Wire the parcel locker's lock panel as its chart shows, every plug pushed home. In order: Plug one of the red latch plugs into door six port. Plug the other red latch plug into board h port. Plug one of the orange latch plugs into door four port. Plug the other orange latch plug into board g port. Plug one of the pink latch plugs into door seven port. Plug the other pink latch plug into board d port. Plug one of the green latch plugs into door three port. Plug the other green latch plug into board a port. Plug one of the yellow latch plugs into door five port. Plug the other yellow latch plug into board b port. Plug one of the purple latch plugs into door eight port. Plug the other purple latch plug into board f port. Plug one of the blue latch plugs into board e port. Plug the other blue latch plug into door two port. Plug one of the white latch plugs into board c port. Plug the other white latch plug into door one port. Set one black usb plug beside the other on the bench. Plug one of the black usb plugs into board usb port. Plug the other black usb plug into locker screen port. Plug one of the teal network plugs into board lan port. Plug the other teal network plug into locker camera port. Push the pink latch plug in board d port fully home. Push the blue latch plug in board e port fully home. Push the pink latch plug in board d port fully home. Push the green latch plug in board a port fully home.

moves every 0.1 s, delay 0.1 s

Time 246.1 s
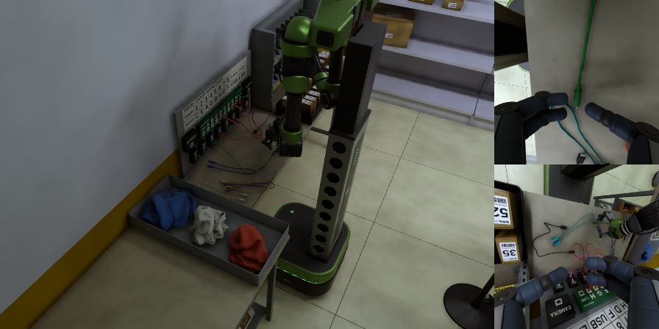C542 R567791753469588464480457412022t500480629i512519631m488519631e610776688 L541864689508599509409504542022t500520629i512481630m488481631e550777596

L500517498
L500512499
L500508499
Lt500502501
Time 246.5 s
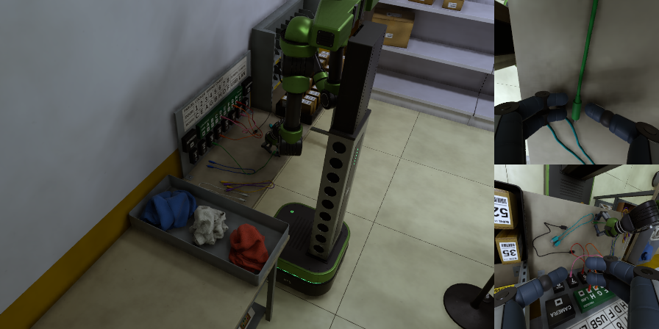C542 R567791753469588464480457412022t500480629i512519631m488519631e610776688 L540869689508599510409504541021t500518628i512481630m488481631e550777598

Lt500497502i500504501m500505500
Lt500498502i500504501
Li500504501m500505500
Lt500497502i500504501m500505500
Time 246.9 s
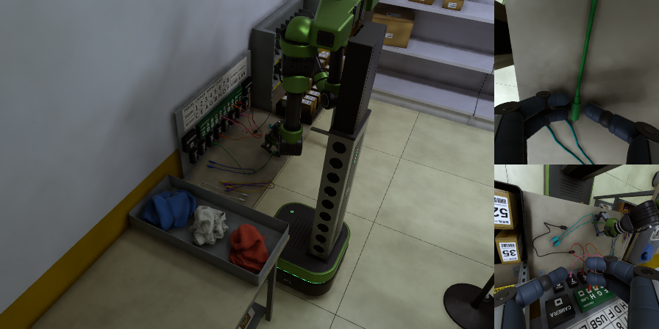C542 R567791753469588464480457412022t500480629i512519631m488519631e610776688 L540869689508599510409503541014t500516628i512484630m488485631e550777598

Li500504501m500505500
Li500504501m500505500
Lt500497502i500504501m500506500
Lt500502502i500504501m500500499
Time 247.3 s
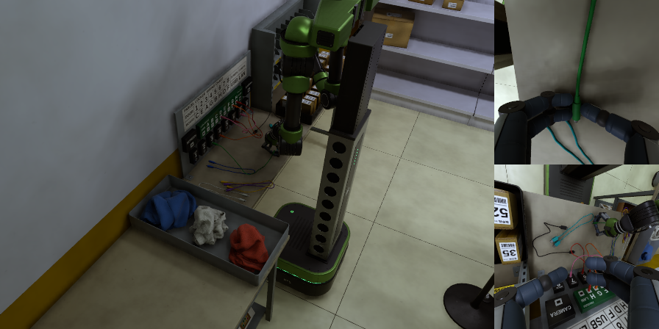C542 R567791753469588464480457412022t500480629i512519631m488519631e610776688 L540869689508599510409503541008t500513628i512488630m488489631e550778598

Li500501501
Lt500498499i500502499m500504497
Lt500493497i500504498m500509496
Lt500489494i500507496m500511495
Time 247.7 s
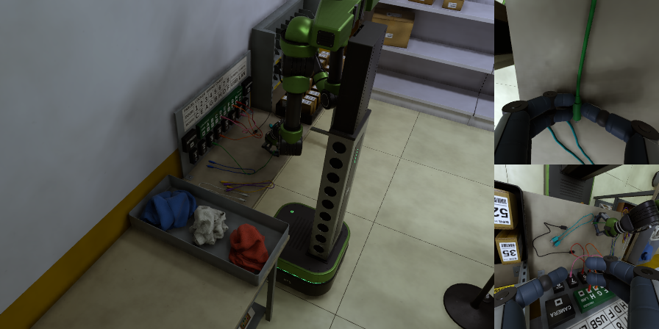C542 R567791753469588464480457412022t500480629i512519631m488519631e610776688 L540870689508599510409503541006t500513627i512490629m488491630e550778598

L501503498m500509496
L501501499
L501499500t500492496
L501498500
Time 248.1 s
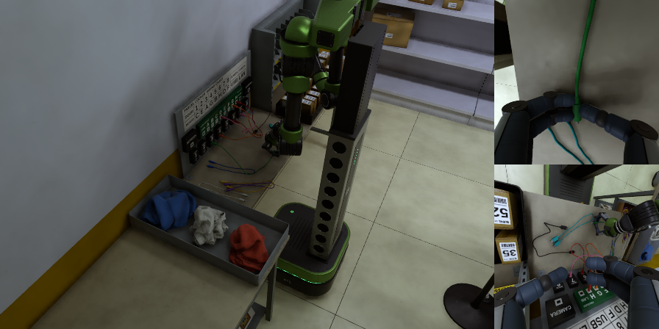C542 R567791753469588464480457412022t500480629i512519631m488519631e610776688 L541870689508599510409504541004t500511626i512490629m488491630e550778598

L501495500
L500492500t500493497i500506498m500508496
L500491500t500495498i500504498m500507496
Li500505498
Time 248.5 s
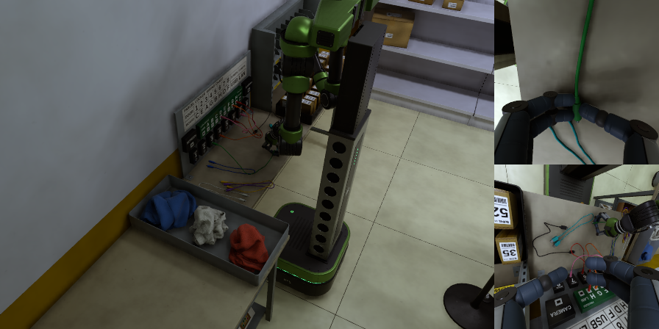C542 R567791753469588464480457412022t500480629i512519631m488519631e610776688 L541868689509599510409504541004t500511627i512490630m488491631e550777598

hold
Lt500494497
hold
hold
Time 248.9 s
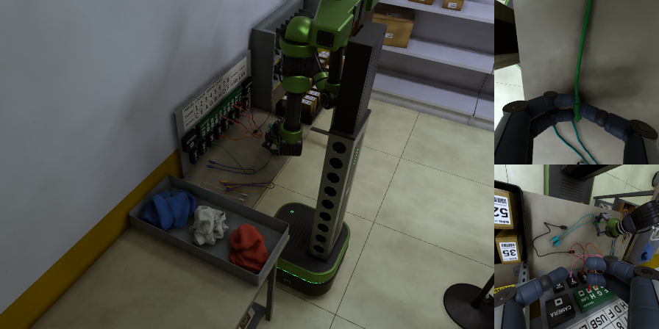C542 R567791753469588464480457412022t500480629i512519631m488519631e610776688 L541867689509599510409504541004t500512627i512490630m488491630e550777597

L501491499
L501481499501500500500
L500467499502500500500
L500457498504498500500
L499444498507495499500
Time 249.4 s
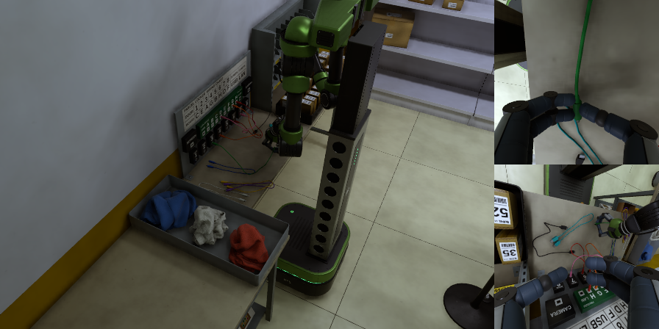C542 R567791753469588464480457412022t500480629i512519631m488519631e610776688 L540858689509599512409503541004t500512627i512490630m488491630e550777593

L496436497510492499500t500493497
L488431495511487498500t500492496i500506497m500508496
L478432493510481497500t500491495i500507496m500509495
L461443489507473496500i500508496m500510495
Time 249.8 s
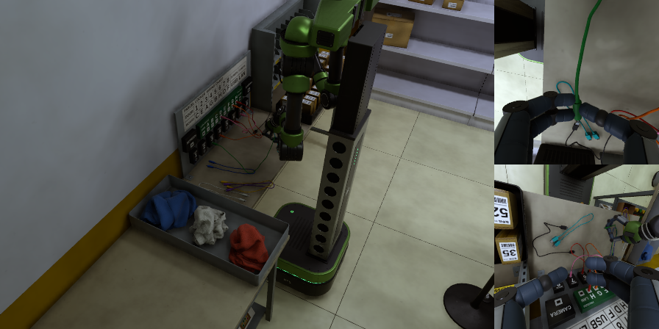C542 R567791753469588464480457412022t500480629i512519631m488519631e610776688 L538840689508597522405501532004t500511627i512490630m488491631e550775584

L446457486503467496500t500491495
L435471484499462495500
L430481484497460495500
L427488483496459494500
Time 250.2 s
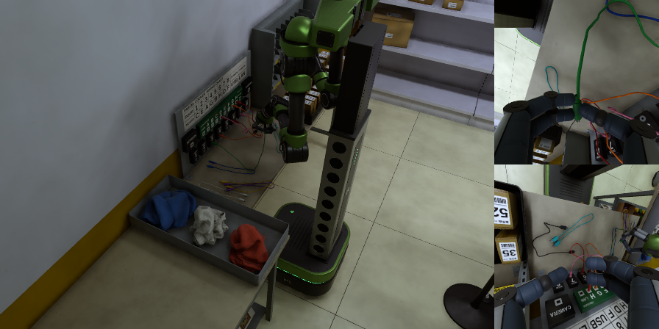C542 R567791753469588464480457412022t500480629i512519631m488519631e610776688 L518825684504596528401507490003t500511627i512490630m488491631e555776587

L426492482496459493500
L425493482496460493500
L424493482496461493500
L424494483495464493500
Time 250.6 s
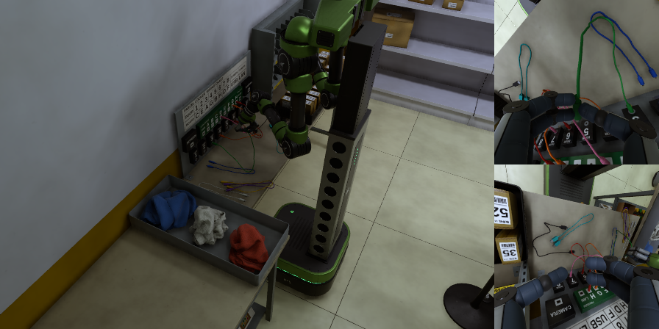C542 R567791753469588464480457412022t500480629i512519631m488519631e610776688 L497823679500597526413513453003t500511627i512490630m488491631e554778601

L425495485495467494500
L432498490495474494500
L440500496496480495500
L453503503497488497500
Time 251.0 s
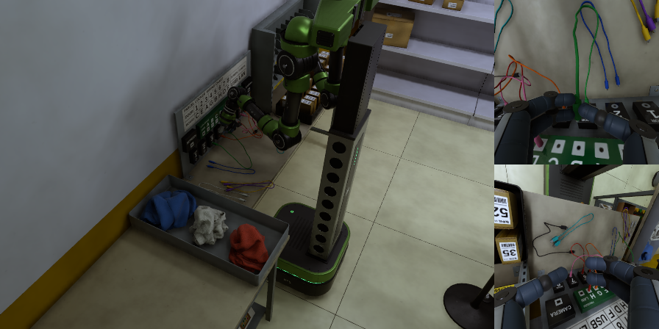C542 R567791753469588464480457412022t500480629i512519631m488519631e610776688 L473822675500598521436516425003t500511627i512490630m488491631e542777616

L466504507
L480503506
hold
hold
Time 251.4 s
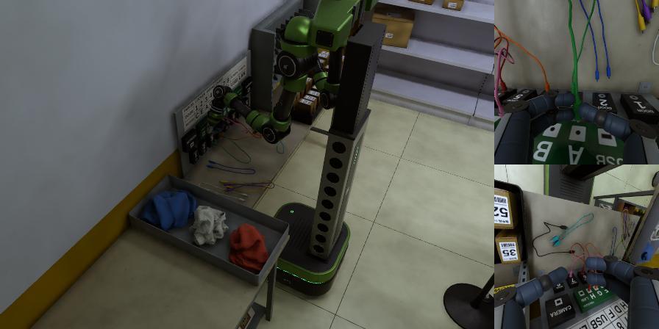C542 R567791753469588464480457412022t500480629i512519631m488519631e610776688 L462823677501598519442516420003t500511627i512490630m488491631e535776622

hold
hold
hold
L499498501
L498497502
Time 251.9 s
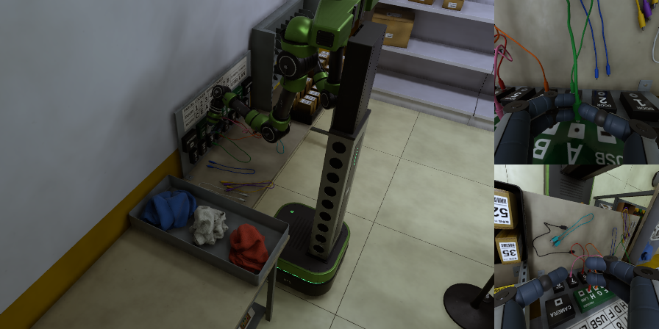C542 R567791753469588464480457412022t500480629i512519631m488519631e610776688 L462823677500598519442516420003t500511627i512490630m488491631e535776622

L497497502500501501500
L497498502
L497498502
L496498502
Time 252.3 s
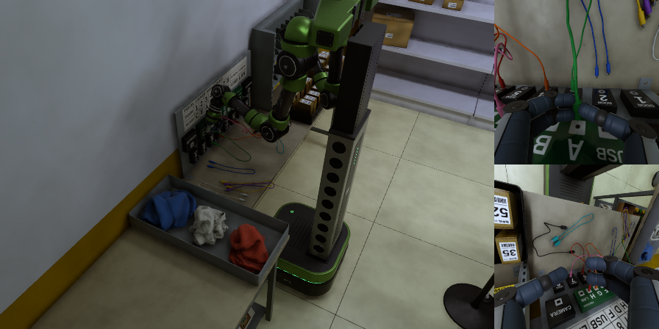C542 R567791753469588464480457412022t500480629i512519631m488519631e610776688 L461822678500598519441515421003t500511627i512490630m488491631e534775623

L496499502
L495499502
L494500503
L494499503
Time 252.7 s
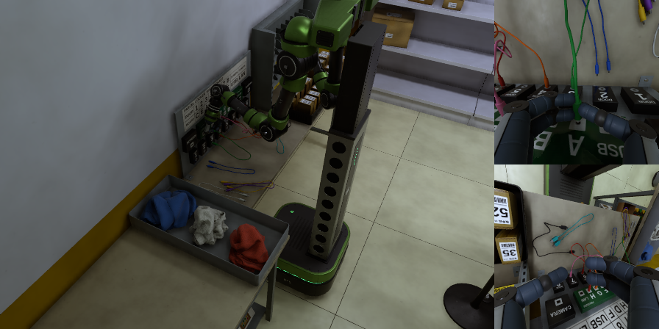C542 R567791753469588464480457412022t500480629i512519631m488519631e610776688 L459822679500598519441515421003t500511627i512490630m488491631e532775624

L493499503
L492499504
L491499505
L490499505
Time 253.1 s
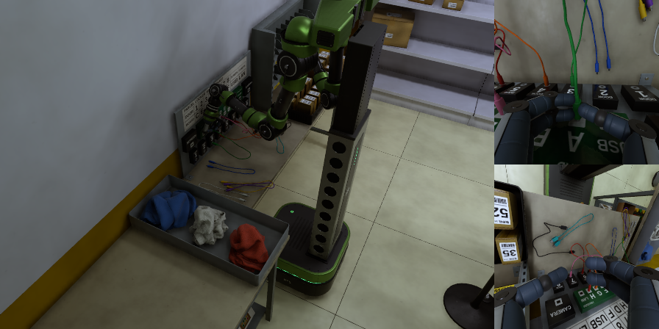C542 R567791753469588464480457412022t500480629i512519631m488519631e610776688 L458822680500598518441515421003t500510627i512490630m488491631e531774625

L490499505
hold
hold
L496499502
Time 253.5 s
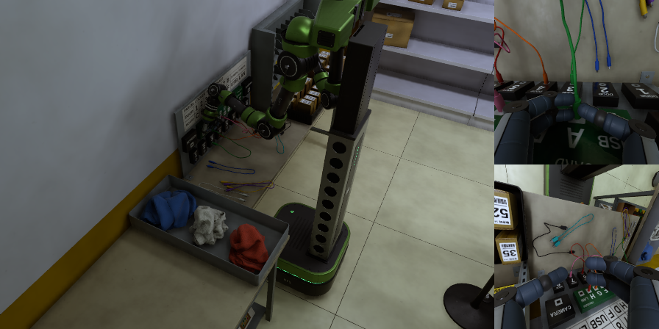C542 R567791753469588464480457412022t500480629i512519631m488519631e610776688 L457822680500598518441515421003t500510627i512489631m488491631e530774626

L499499500
L503499498
hold
L501499499
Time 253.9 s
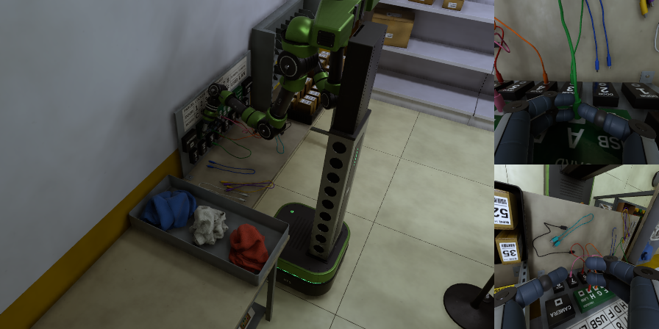C542 R567791753469588464480457412022t500480629i512519631m488519631e610776688 L457822680499598519441515421003t500510627i512490631m488491631e531774625

Lt500493496
Lt500492496
Lt500493496
Lt500495497i500506496m500508495
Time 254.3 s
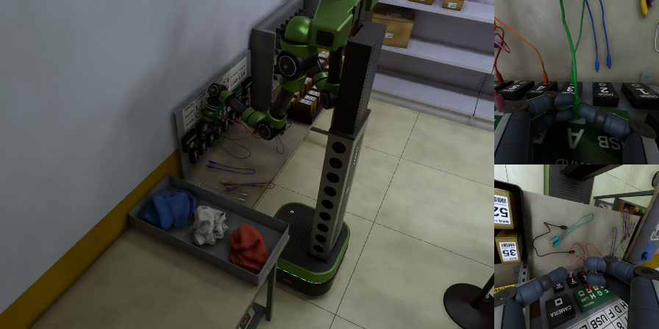C542 R567791753469588464480457412022t500480629i512519631m488519631e610776688 L457822680500598519441515421003t500510627i512490631m488491631e531774625

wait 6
Lt500497499i500503498m500504498
Lt500500501i500501500m500501500
Lt500502500i500498500m500498500
Lt500503500i500497500m500497500
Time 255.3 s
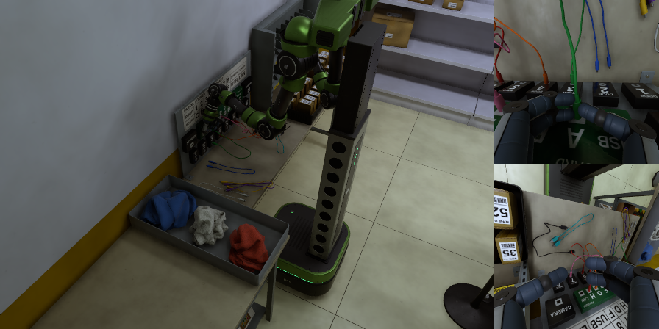C542 R567791753469588464480457412022t500480629i512519631m488519631e610776688 L457822680500598519441515421004t500511628i512489631m488491632e531774625

Lt500504499i500496499m500496499
Lt500508500i500493499m500490499
L501499499t500506501i500494500m500492499
Lt500504502
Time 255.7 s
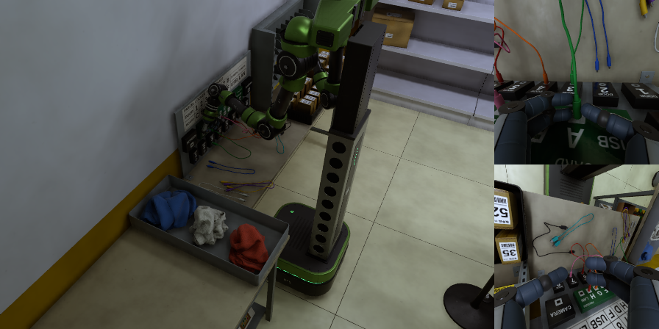C542 R567791753469588464480457412022t500480629i512519631m488519631e610776688 L457822680500598519441515421016t500517627i512484630m488484631e531774625

Lm500498500
Lt500501501
L502495497
L506486494
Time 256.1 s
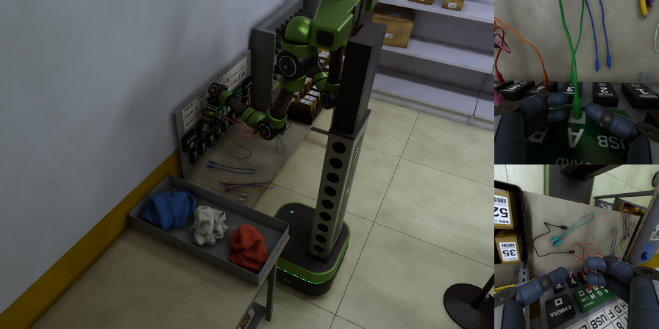C542 R567791753469588464480457412022t500480629i512519631m488519631e610776688 L457822680500598519441515421022t500520629i512481631m488481631e531774625

L513480485500499500500
L523480474501497502500
L526484458501493503500
L522490442500486504500
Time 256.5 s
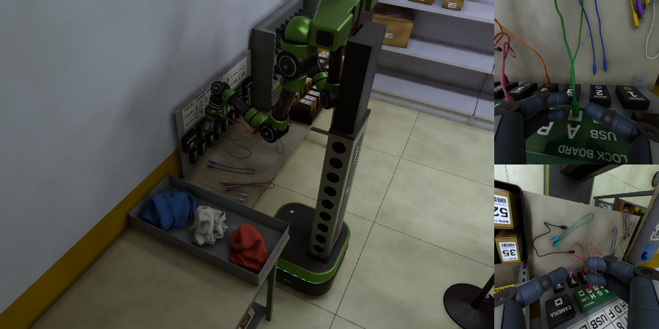C542 R567791753469588464480457412022t500480629i512519631m488519631e610776688 L462816673497598520443515419022t500520629i512481631m488481631e537776619

L515493430498480504500
L509496423496475503500
L505497422495472503500
L504498422495470503500
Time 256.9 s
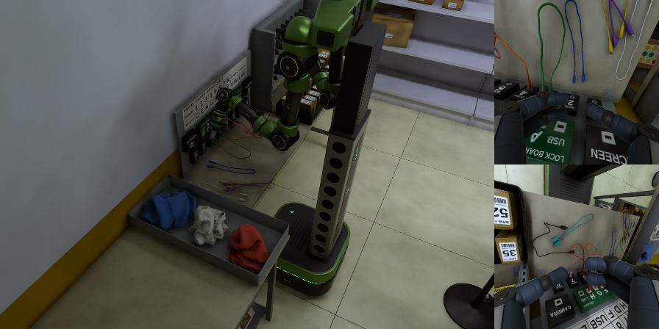C542 R567791753469588464480457412022t500480629i512519631m488519631e610776688 L466814649489598515465511407022t500520629i512481631m488481631e547778609

L503499426495471502500
L503499433495474502500
L502499445495478501500
L502499458496483501500
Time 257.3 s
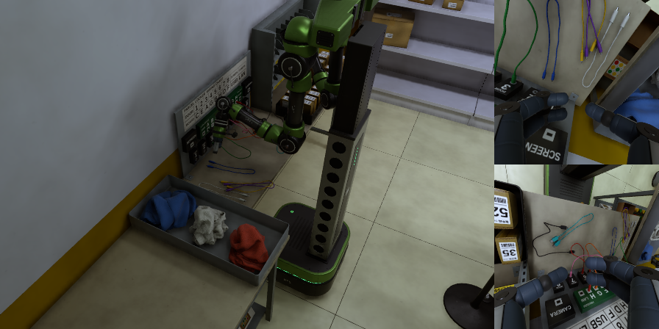C542 R567791753469588464480457412022t500480629i512519631m488519631e610776688 L467814625483598506497505400022t500520629i512481631m488481631e553778606

L501499472498489501500
L501500485499494500500
L501500493
hold
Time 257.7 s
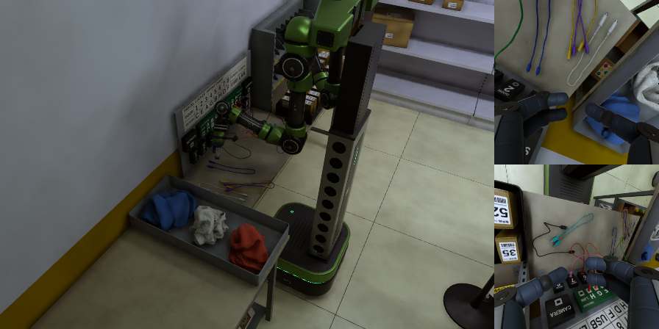C542 R567791753469588464480457412022t500480629i512519631m488519631e610776688 L467814620483598503504504400022t500520629i512481631m488481631e554778606

hold
hold
B500496500
B500484500
B500470500
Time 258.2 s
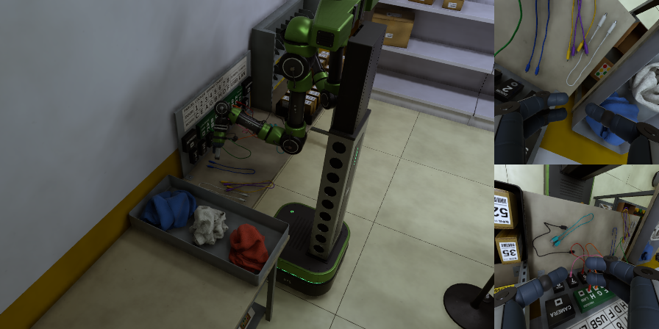C542 R567791753469588465479457412022t500480629i512519631m488519631e611776690 L467814620483598503504504400022t500520629i512481631m488481631e556778608

B500463500
L504497506499500501500 B499467500
B499480500
L499501495
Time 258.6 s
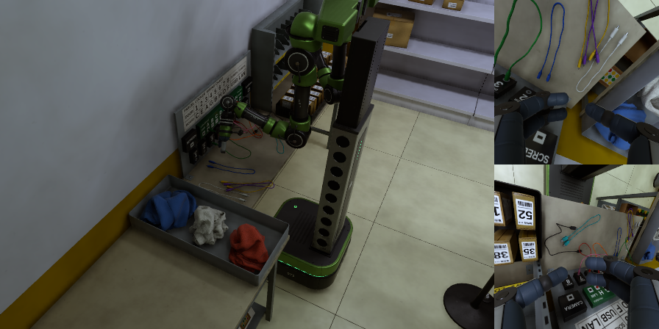C542 R575792768468588464480456412022t500480629i512519631m488519631e618776702 L475813635482598502504503400022t500520629i512481631m488481631e562778620

hold
hold
hold
hold
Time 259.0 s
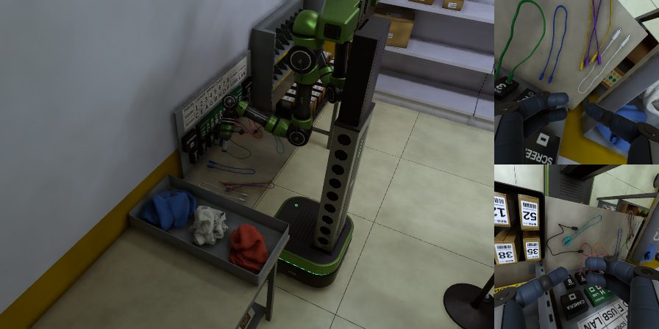C542 R574790765469588465480458412022t500480629i512519631m488519631e618776701 L474814632483598503504504400022t500520629i512481631m488481631e562778619

hold
hold
hold
hold
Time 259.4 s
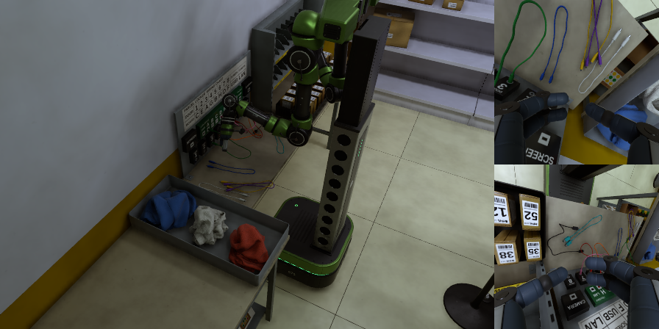C542 R575791767469588464480457412022t500480629i512519631m488519631e618776702 L475813634482598503504503400022t500520629i512481631m488481631e562778620

hold
hold
hold
hold
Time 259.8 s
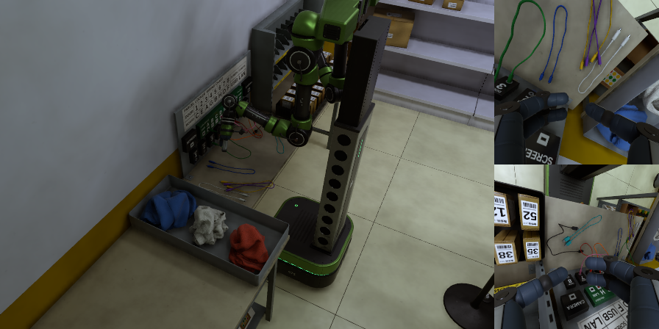C542 R574791766469588464480457412022t500480629i512519631m488519631e618776702 L474814633483598503504504400022t500520629i512481631m488481631e562778620

L501510500499500499500
L501523500
L500540499499501499500
L500553499500501501500
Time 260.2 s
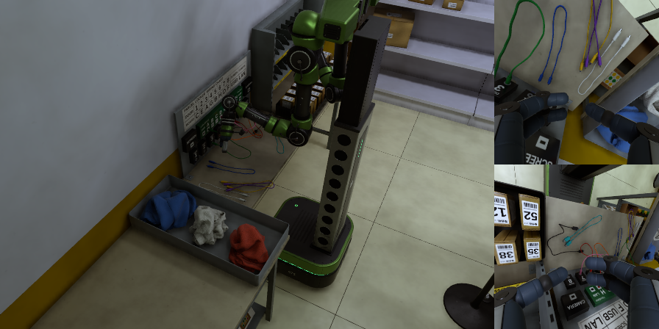C542 R575791767469588464480457412022t500480629i512519631m488519631e618776702 L474818633483599502504503400022t500520629i512481631m488481631e562778619

L500565500
L501573500501500502500
L501572500501499501500
L502567500
